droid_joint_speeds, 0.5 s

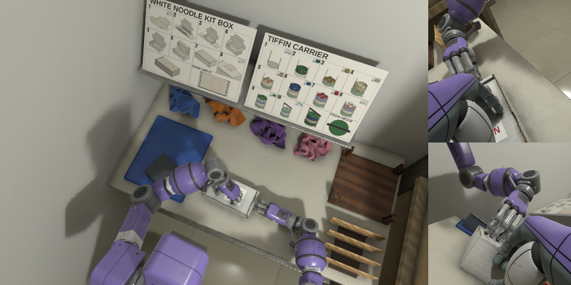R joints 78 45 -73 63 -21 66 70, 516 -133 838, 5 67 -74, 5 74 67, 21, tips 15 29 124, 21 64 125, 4 64 125, -12 64 122. L joints 82 20 -52 84 75 -90 -39, 496 19 879, -10 17 -98, 3 99 17, 58, tips 15 -9 124, 21 -84 126, 4 -79 124, -12 -83 121. Torso joints 417. Base. Camera 157 -100 2332, 35 17 -92, 43 -90 -1

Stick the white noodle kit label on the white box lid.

[0.00, 0.00, 0.00, 0.00, 0.00, 0.00, 0.00, 0.79, 0.000, 0.000, 0.000, 0.000, 0.000, 0.000, 0.000, 0.000, 0.000, 0.000, 0.000, 0.000, 0.04, -0.11, -0.03, -0.05, -0.04, 0.01, 0.07, 0.35, 0.000, 0.000, 0.000, 0.000, 0.000, 0.000, 0.001, -0.009, 0.001, 0.000, 0.000, 0.000, 0.000, 0.000, 0.000, 0.000]
